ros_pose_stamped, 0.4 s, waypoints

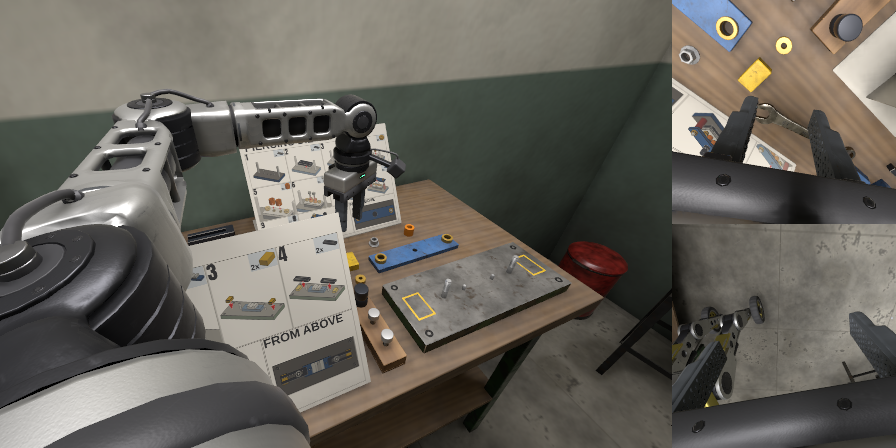R 304 -462 369, 0 0 -100, 0 -100 0, 110. L 428 446 176, -1 0 -100, -97 -25 1, 46. Base. Head 52 36. Camera 94 69 522, 50 64 -58, 79 -62 0
right_pose: {position: {x: 0.3044, y: -0.4619, z: 0.3691}, orientation: {x: -1.000, y: 0.000, z: -0.001, w: 0.001}}
right_gripper: {position: 0.1100}
left_pose: {position: {x: 0.4280, y: 0.4460, z: 0.1755}, orientation: {x: 0.790, y: -0.614, z: -0.003, w: 0.001}}
left_gripper: {position: 0.0459}
base: {forward: 0.0000, left: 0.0000, turn_left: 0.000}
head: {pan: 0.904, tilt: 0.621}

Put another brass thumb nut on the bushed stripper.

right_pose: {position: {x: 0.3051, y: -0.4610, z: 0.3691}, orientation: {x: -1.000, y: 0.000, z: 0.000, w: 0.000}}
left_pose: {position: {x: 0.4267, y: 0.4483, z: 0.1755}, orientation: {x: 0.790, y: -0.613, z: -0.002, w: 0.001}}
base: {forward: 0.0000, left: 0.0000, turn_left: -0.028}
head: {pan: 0.903, tilt: 0.621}
